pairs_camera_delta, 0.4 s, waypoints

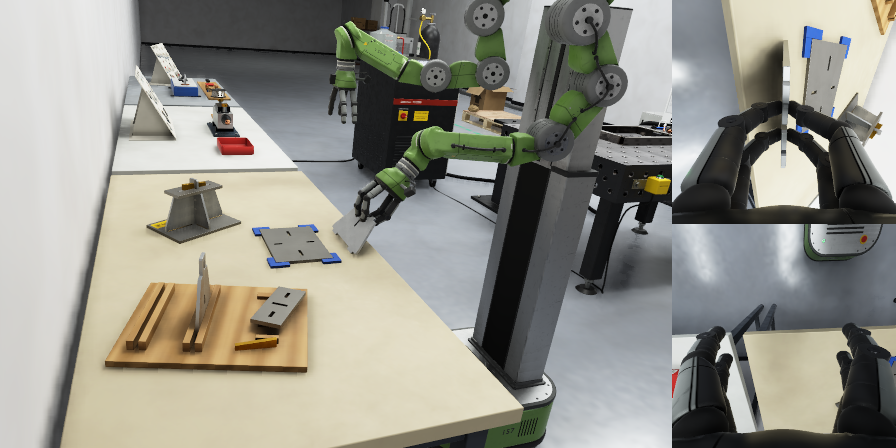R 20 -368 1747, -7 93 37, 30 37 -88, 126, tips 18 -74 147, 18 74 147, -18 74 147, -18 -74 147. L 73 -19 1335, -67 74 7, -67 -56 -49, 0, tips 19 8 146, 18 -7 146, -18 -7 146, -18 8 146. Base. Camera 539, 8 -93 -37

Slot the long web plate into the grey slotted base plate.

R: position x=+0 y=+0 z=+0 | L: position x=-37 y=-15 z=-20 rotation rx=+8.7 ry=+10.7 rz=-24.4 thumb thumb_x=+0 thumb_y=-24 thumb_z=-15 index index_x=+0 index_y=+34 index_z=-22 middle middle_x=+0 middle_y=+33 middle_z=-22 ring ring_x=+0 ring_y=-32 ring_z=-22 | base forward=+0 left=+0 turn_left=+0.0
